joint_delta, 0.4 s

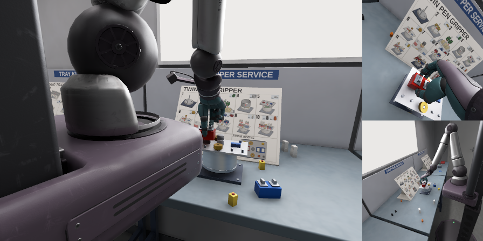R joints 32 25 35 137 7 -13 -28, 421 53 137, 0 0 -100, 95 31 0, 30, tips 15 25 124, 24 70 125, 6 70 125, -10 43 56, -22 42 50. Torso joints 787. Base. Camera -107 -240 311, 78 58 -23, 60 -80 1

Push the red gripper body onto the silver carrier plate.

R508524501499485486497485t504536485i498480494m499484494r500499500l501499500 B500500500
